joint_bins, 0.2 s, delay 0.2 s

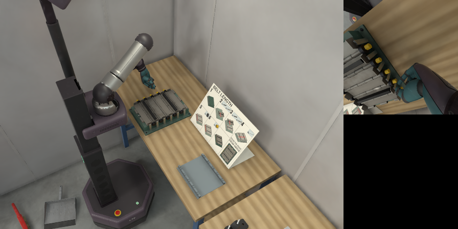R joints -21 66 36 92 -74 71 -17, 444 202 95, 40 -85 -34, -8 34 -94, 0, tips 16 36 123, 16 58 124, 7 44 73, -10 40 65, -21 39 59. Torso joints 826. Base. Camera -173 -1131 1488, 32 57 -75, 87 -49 1

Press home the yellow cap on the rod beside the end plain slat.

155 117 140 158 130 92 147 23 128 128 128 128 128 128 128 128 128 128 128 128 128 128 128 128 128 128 128
